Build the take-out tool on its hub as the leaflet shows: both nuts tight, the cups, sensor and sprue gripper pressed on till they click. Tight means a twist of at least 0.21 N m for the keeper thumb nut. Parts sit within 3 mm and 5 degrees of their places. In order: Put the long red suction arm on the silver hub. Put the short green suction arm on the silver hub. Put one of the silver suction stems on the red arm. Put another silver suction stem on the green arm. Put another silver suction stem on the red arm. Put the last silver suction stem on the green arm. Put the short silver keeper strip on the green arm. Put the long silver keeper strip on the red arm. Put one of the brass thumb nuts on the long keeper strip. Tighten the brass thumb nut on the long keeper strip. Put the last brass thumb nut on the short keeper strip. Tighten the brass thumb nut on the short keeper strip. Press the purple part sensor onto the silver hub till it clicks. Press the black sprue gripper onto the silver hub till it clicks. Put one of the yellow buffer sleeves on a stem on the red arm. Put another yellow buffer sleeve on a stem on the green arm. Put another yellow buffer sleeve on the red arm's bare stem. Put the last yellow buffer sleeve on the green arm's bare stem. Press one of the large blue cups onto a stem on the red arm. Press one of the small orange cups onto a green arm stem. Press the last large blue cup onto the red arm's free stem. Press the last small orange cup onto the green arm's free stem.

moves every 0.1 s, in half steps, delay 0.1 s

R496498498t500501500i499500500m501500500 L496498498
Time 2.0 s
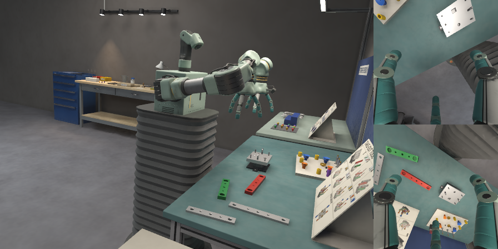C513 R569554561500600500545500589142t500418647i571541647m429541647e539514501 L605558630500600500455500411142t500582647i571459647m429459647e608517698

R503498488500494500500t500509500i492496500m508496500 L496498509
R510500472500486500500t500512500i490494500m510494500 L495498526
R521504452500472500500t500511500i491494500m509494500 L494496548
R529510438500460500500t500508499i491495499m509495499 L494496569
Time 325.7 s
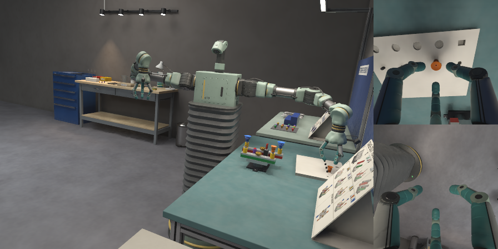C513 R434561687500600500406500535063t500461647i534520647m466520647e415529749 L693609579500600501505501400049t500532646i528484646m472484646e686536647

hold
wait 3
L498496504
L497496503
hold
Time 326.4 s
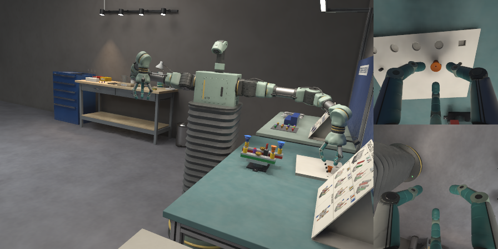C513 R434561687500600500406500535063t500461647i534520647m466520647e415529749 L693609578500600500505500400049t500532646i528484646m472484646e686536647

L497496503
hold
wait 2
L499510502t500499500i498501500m502501500
L498524504t500493498i491505497m509505497
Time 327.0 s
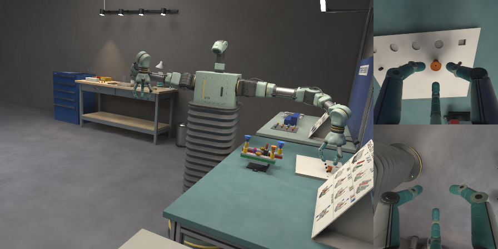C513 R434561687500600500406500535063t500461647i534520647m466520647e415529749 L693609579500600500505500400049t500532646i528484646m472484646e687536647

L498538504t500498500i497501500m503501500
L498544504t500493498i491505497m509505497
L499542502t500500501i500500501m500500501
L499534502t500502501i503498501m497498501
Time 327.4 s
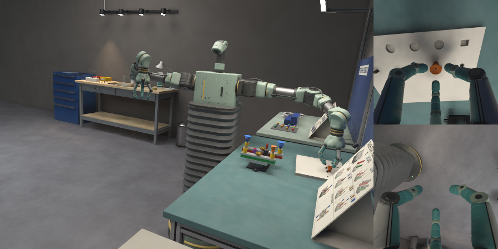C513 R434561687500600500406500535063t500461647i534520647m466520647e415529749 L693614579500600500505500400038t500528645i523487645m477487645e686537646

L499520502
Li504498501m496498501
hold
hold
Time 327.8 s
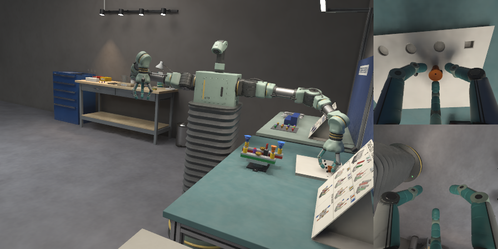C513 R434561687500600500406500535063t500461647i534520647m466520647e415529749 L693619579500600500505500400043t500530646i525485646m475485646e685538645

hold
L499498502t500492500i493504500m506504500
Lt500489500i490506500m509506500
L501500503t500488500i490506500m510506500
L502500501t500495500
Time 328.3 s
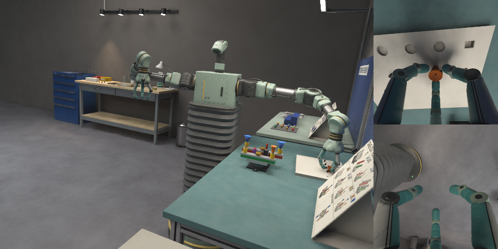C513 R434561687500600500406500535063t500461647i534520647m466520647e415529749 L693619579500600500505500400029t500522646i519489647m480489646e685538645

Lt500494498i493504497m508504497
Lt500487493i483510490m516509490
L499482502m515508491
L498462504t500487494m514508492
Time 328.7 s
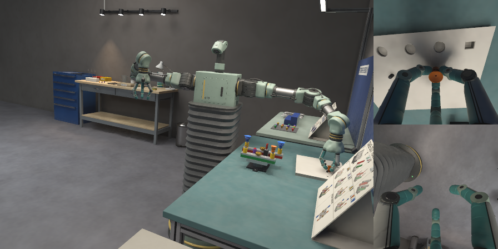C513 R434561687500600500406500535063t500461647i534520647m466520647e415529749 L693619579500600500505500400016t500516645i514492645m486493644e685538645

L492434503t500486493i483511490m516509491
L481416505i483511489m517509490
L459402504t500485493i482512489
L436396507t500485492i482512488m518510489
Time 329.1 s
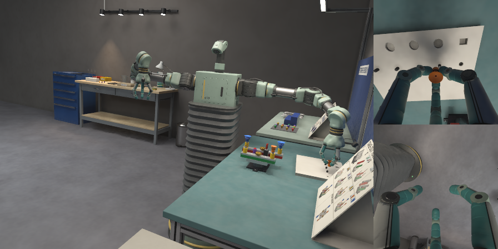C513 R434561687500600500406500535063t500461647i534520647m466520647e415529749 L691610579500600500505500400016t500516645i513492645m486493644e686537647

L410400506t500483491i479514486m520511487
L393410510t500481489i477515484m523513485
L378424510t500480489i477515483m523513484
L371436511
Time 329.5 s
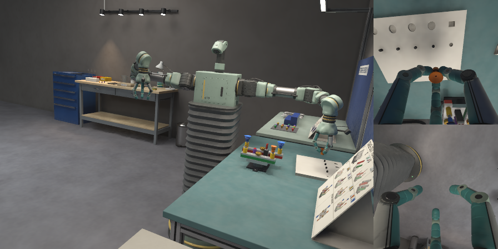C513 R434561687500600500406500535063t500461647i534520647m466520647e415529749 L678596579500600500505500400015t500516645i513492645m487493644e688535649

L364448511
L362458512
L359466513
L357472512
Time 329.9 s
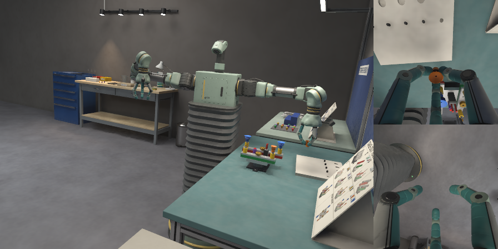C513 R434561687500600500406500535063t500461647i534520647m466520647e415529749 L657588581501600500505500400015t500516645i513492645m487493644e686534646

L357478512e462490437
L355484511i478516484m523512485e453490432
L355486513e449488427
L355490513e440490422
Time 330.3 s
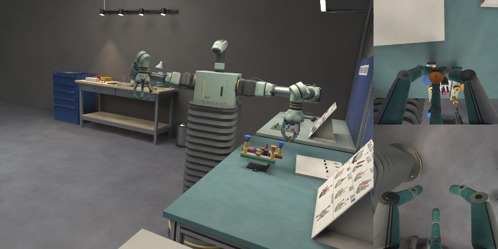C513 R433561687500600500406500535063t500461647i534520647m466520647e415529749 L635585582501600500505500400015t500516645i513492645m487493644e681533637

L355492513
L355492511
L357496512
L357496512
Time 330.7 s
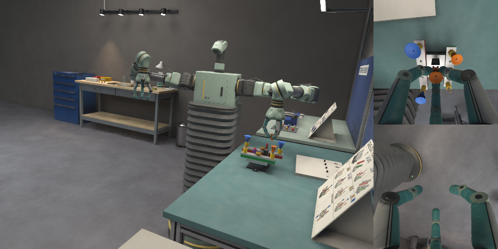C513 R433561687500600500406500535063t500461647i534520647m466520647e415529749 L613584583501600500505500400015t500516645i513492645m487493644e671532625

L364498512
L373502512
L395512511
L420524509
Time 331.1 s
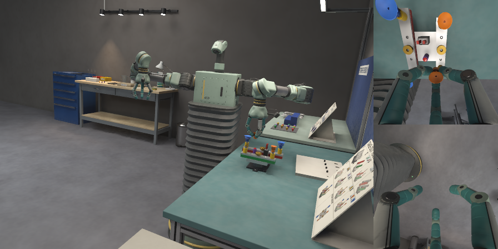C513 R433561687500600500406500535063t500461647i534520647m466520647e415529749 L592584585501600501505500400015t500516645i513492645m487493644e658532613

L452530505
L477530503
L493522501
L499512502i479516485m522512486
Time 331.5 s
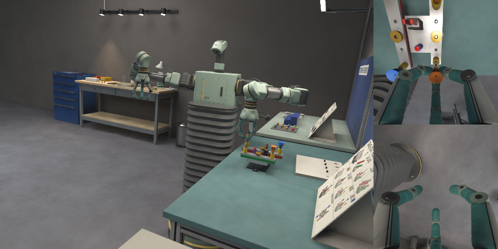C513 R433561687500600500406500535063t500461647i534520647m466520647e415529749 L583589585501600501505501400015t500516645i513492645m487493644e650534607

hold
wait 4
L504498502
L505498502
hold
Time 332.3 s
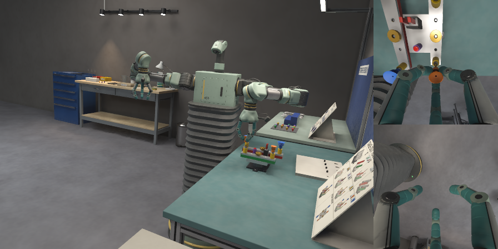C513 R433561687500600500406500535063t500461647i534520647m466520647e415529749 L583590585501600501505500400015t500516645i513492645m487493644e650535607

hold
hold
L502500501
L504502502498500499500
L504506502
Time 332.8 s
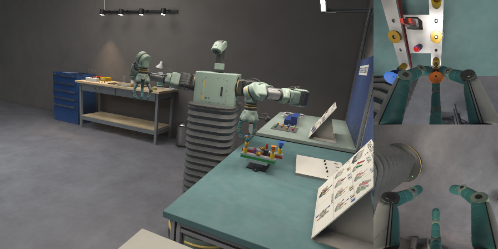C513 R433561687500600500406500535063t500461647i534520647m466520647e415529749 L584590585500600501505500400015t500516645i513492645m487493644e650535607

L504508502496500498500
L504510502
L504512502497500497500
L502512501
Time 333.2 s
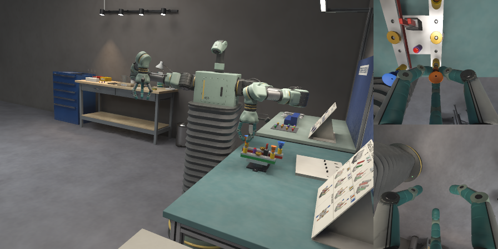C513 R433561687500600500406500535063t500461647i534520647m466520647e415529749 L584591585501600499505499400015t500516645i513492645m487493644e650536608

L501512503
L501512503
L501512503
L502512501
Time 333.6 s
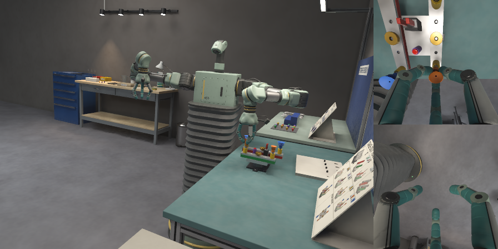C513 R433561687500600500406500535063t500461647i534520647m466520647e415529749 L584594585503600499505499400015t500516645i513492645m487493644e650537607

L502512501i480517484m521512486
L504510502
L504508502
hold
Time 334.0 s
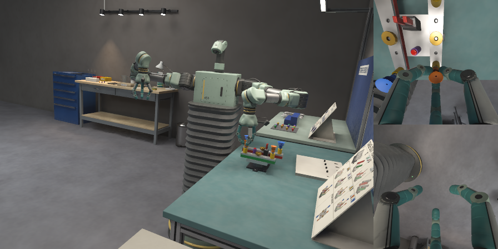C513 R433561687500600500406500535063t500461647i534520647m466520647e415529749 L584595585502600499505498400015t500516645i513493645m487493644e650538607

hold
L504504502t500479488i479516484m521513486
hold
hold
L504500502
L504494502
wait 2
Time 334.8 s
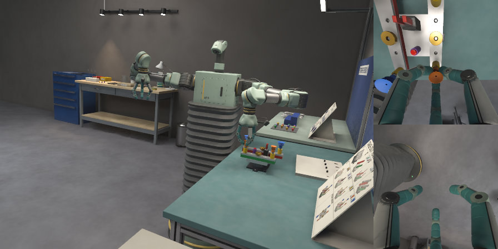C513 R433561687500600500406500535063t500461647i534520647m466520647e415529749 L584596585502600498505498400015t500516645i513493645m487493644e650538607

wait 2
Lt500489494i489509493m511507494
Lt500499500i499500500m501500500
Lt500501500i501499500m499499500
Lt500502500i502499500m498499500
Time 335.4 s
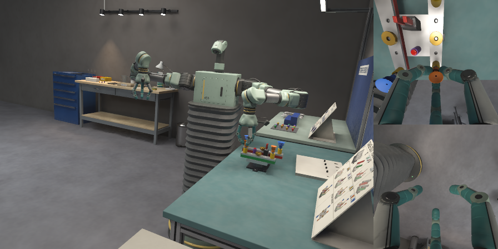C513 R433561687500600500406500535063t500461647i534520647m466520647e415529749 L584595585502600499505498400016t500517645i514492645m486493645e650538607

L504496502t500503499i503499499m498499499
L502492501t500509500i508496500m493496500
L501478503t500517501i515491501m483490501
L503460503t500524501i521488502m477486502
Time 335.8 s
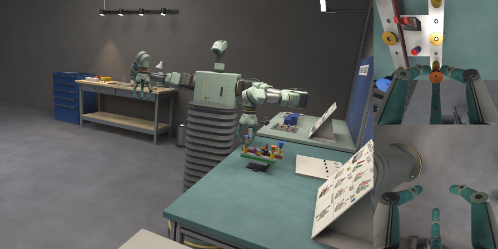C513 R433561687500600500406500535063t500461647i534520647m466520647e415529749 L584595585503600499505498400025t500521645i517490645m483491645e650538607

L507438505500494500500t500527500i524486501m475485501
L516420509500488500500t500523500i522488500m480488500
L536408518499480502500m487492500
L557404529499474502500
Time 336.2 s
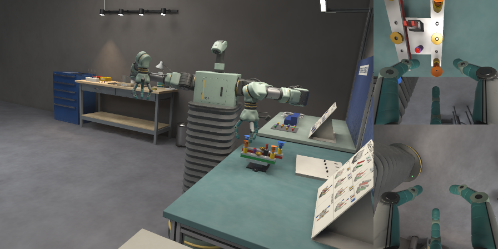C513 R433561687500600500406500535063t500461647i534520647m466520647e415529749 L585588586503600499508498400085t500551646i543475647m456475647e650534608

L585412541499468502500i503498500
L602424551502466501500
L615440557502466501500
L620454559502466501500
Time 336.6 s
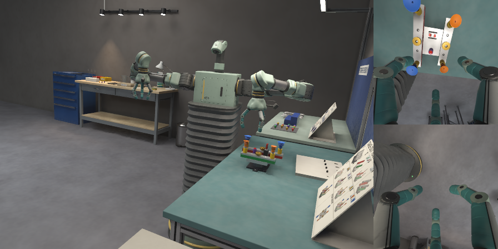C513 R433561687500600500406500535063t500461647i534520647m466520647e415529749 L595574591502600498522498403100t500558646i550471646m450471647e659528614

L623466563502466501500
L625474563502466501500
L625480563502466501500
L625486563502466501500
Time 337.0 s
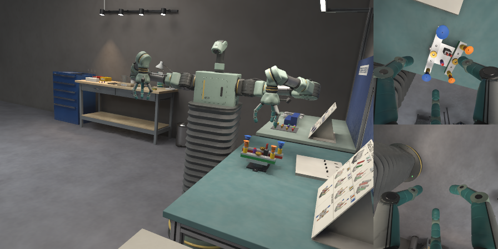C513 R433561687500600500406500535063t500461647i534520647m466520647e415529749 L614568600501600499540499408100t500558646i550471646m450471647e674527629

L623490563500466500500
L618496560500468500500
L601508553500470500500
L581516544502476501500
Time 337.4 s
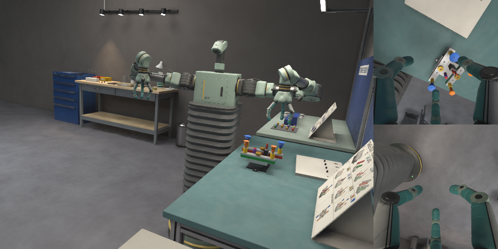C513 R434561687500600500406500535063t500461647i534520647m466520647e415529749 L633566609500600499556499417100t500558646i550471646m450471647e686531647

L553506530502480501500
L528490516502486501500
L510484507
L503488503501496498500
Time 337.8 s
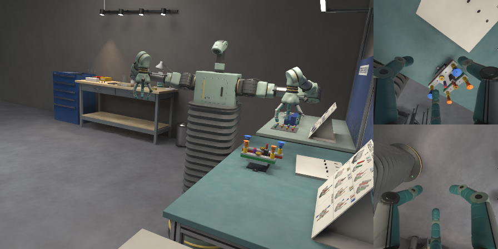C513 R434561687500600500406500535063t500461647i534520647m466520647e414529749 L643568615499600500565501424100t500558646i550471646m450471647e691534658

hold
L501496503
hold
hold
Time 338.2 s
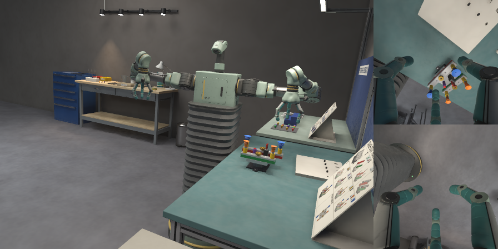C513 R433561687500600500406500535063t500461647i534520647m466520647e414529749 L643566615500600501567500425100t500558646i550471646m450471647e691534658

hold
hold
hold
hold
